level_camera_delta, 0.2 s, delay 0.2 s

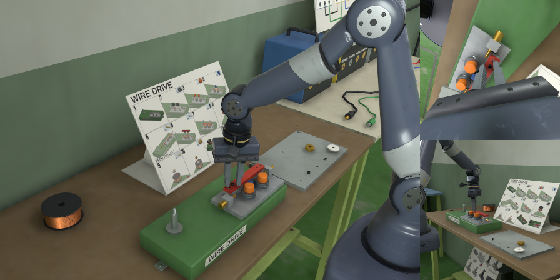R 87 610 861, 0 100 0, -99 0 -14, 18. Base. Camera 719, 2 49 87, 100 -4 0

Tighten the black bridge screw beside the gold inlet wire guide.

R500500500500413501482 B500500500
